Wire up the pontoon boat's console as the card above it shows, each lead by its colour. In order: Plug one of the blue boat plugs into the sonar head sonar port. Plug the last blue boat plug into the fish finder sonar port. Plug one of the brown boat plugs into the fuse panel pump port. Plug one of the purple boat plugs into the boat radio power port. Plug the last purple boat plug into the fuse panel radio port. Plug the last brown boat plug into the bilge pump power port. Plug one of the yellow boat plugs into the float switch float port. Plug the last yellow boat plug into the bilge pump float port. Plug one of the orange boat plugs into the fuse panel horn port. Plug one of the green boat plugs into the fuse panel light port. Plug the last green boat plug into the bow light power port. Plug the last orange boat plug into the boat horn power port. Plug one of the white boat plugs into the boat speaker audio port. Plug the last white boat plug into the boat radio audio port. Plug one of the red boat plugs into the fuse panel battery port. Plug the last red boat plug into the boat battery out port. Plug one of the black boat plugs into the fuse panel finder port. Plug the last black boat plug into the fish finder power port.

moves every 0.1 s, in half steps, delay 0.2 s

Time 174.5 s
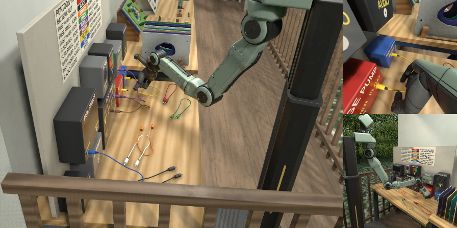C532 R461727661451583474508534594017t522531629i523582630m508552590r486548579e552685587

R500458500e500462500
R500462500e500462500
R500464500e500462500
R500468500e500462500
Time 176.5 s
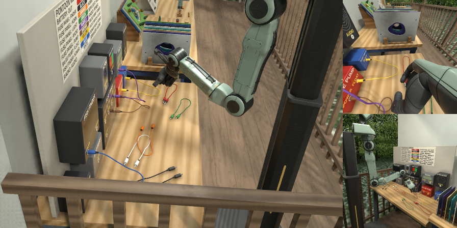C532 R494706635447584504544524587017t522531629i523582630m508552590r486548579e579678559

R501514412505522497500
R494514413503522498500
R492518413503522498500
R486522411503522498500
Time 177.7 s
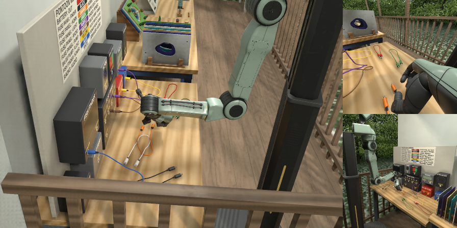C532 R490726581464584541584510553017t522531629i523582630m508552590r486548579e572678552

R501502497
hold
hold
R499514519501506493500
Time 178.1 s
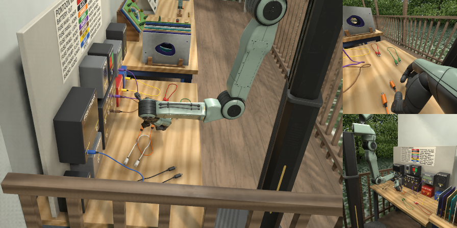C532 R489728580465584541585510552017t522531629i523582630m508552590r486548579e569677551

R497526536499512487500
R496528541498514485500
R498528540501512486500
R500526528501508493500
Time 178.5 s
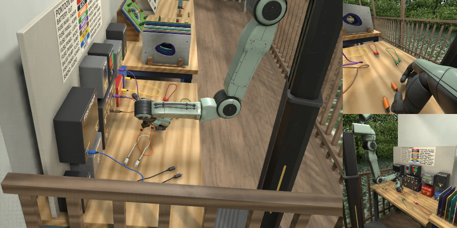C532 R489731584471586542588506548017t522531629i523582630m508552590r486548579e565676552

R502522512
R503516505500500500500
R501510502t500502500i500498500
R500510500t500505500i501495500
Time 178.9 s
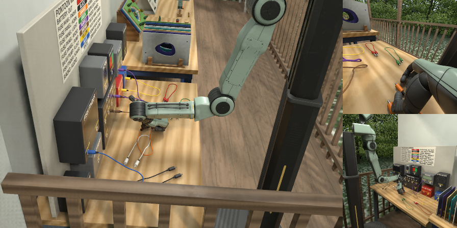C532 R490737591480588543591500542017t522531628i523582630m508552590r486548579e559675553

R498510501
R498510501i501495500
Ri500495500
Ri500495500
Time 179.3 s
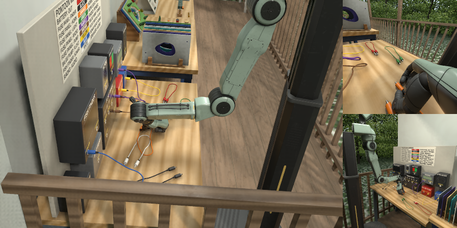C532 R490739591479588543591501542011t522535628i524578630m508552590r486548579e560675553

Rt499502500i500495500
Rt500503500i501495500
Rt500504500i501495500
Ri501495500
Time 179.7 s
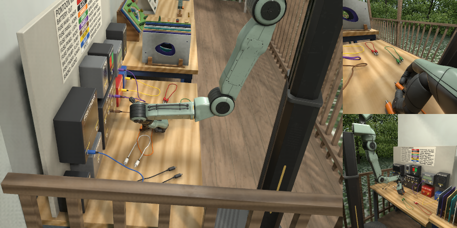C532 R490739591480588543591500542006t522537628i524572631m508552590r486548579e559675553

R501502502t500499500i500499499
Rt500502499i500498498m500500498r500500498
Rt500505498i500496497m500500496r500500496
hold
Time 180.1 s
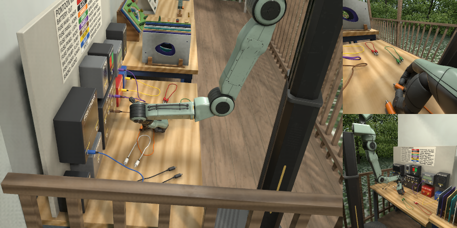C532 R490739591480588543591500542004t523538628i525569631m508552590r486548579e559675553

Rt500506498i501494498m500500496r500500496
Rm500500496r500500497
Rt501506498i501494498m500500496r500500497
R500498500t501507498i501493497m500500496r500501497
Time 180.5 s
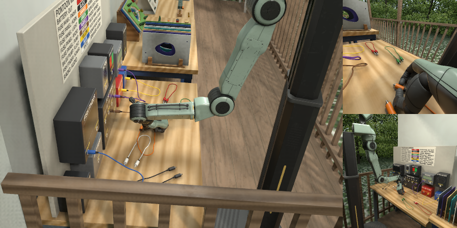C532 R490739591480588543591500542001t522540628i525568630m508553585r486548575e559675553

R500486500t501508497m500500496r500501497
R500470500500498500500t501506498i501495497r500501497
R500452496500492504500t501503499i501497498m500500497r500501497
R501438490501484511500m500501497r500501498
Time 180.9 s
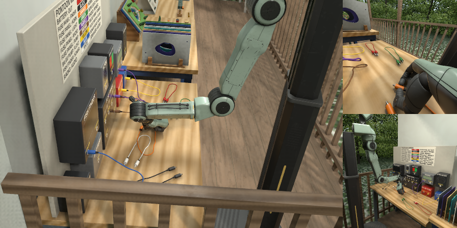C532 R490737591480588543591500542001t522540628i525567630m508553580r486549571e560675553

R502424483502478515500r500502499
R502414478503474517500t501505499i500495498r500502499
R500406475505470518500t501506498
R497396467508468518500i501494497
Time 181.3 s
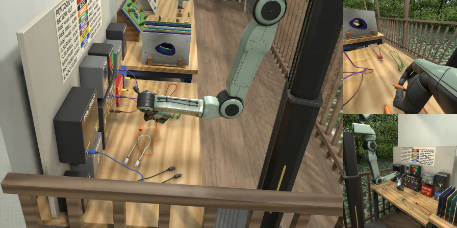C532 R489722588466585540584508554002t522540628i525568630m508554576r486551568e568677553

R498390460511468519500t501507497i501493496
R499390454513470518500t502508497i502492496
R497394454516470516500
R493394456520472514500t502509496i502491496
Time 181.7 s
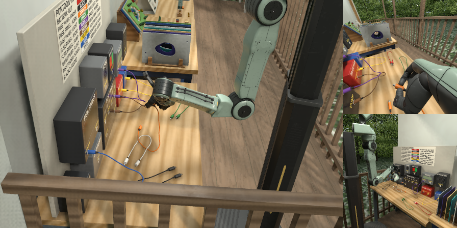C532 R488701581448578535569514571001t522540628i525567630m508554576r486552568e580678553

R493392456523474512500
R495394455527478510500
R497392454530482508500
R498390453531484505500
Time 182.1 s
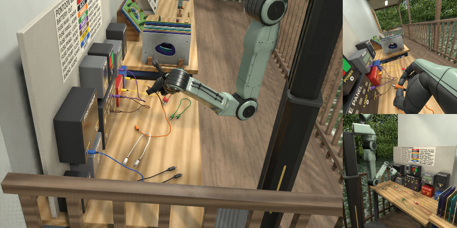C532 R487676571434568532551509586000t522541628i526567631m508554576r486552568e582678553

R500388452532488503500
R500390452533494502500
R504394447534498499500
R515398438533500497500
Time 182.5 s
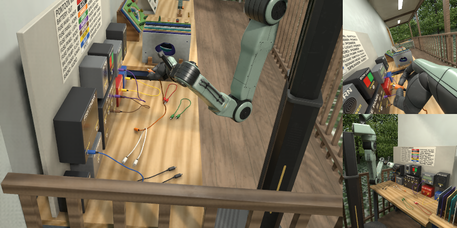C532 R487648560427556539540488591000t522541628i526567631m508554576r486552568e575678548

R532412431531500498500
R551430427530498499500
R546454444522498502500
R523480475510498501500
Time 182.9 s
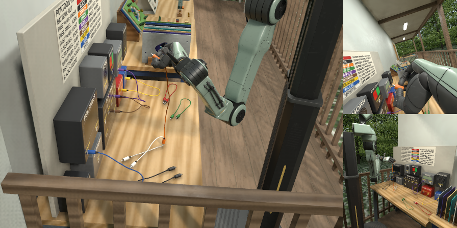C532 R491629548428549550539468586000t522541628i526567631m508554576r486552568e567675536

R502496496
Rt503508497i501493496m500501499
Rt503505499i500496498r500500499
Rt503504499i500497498
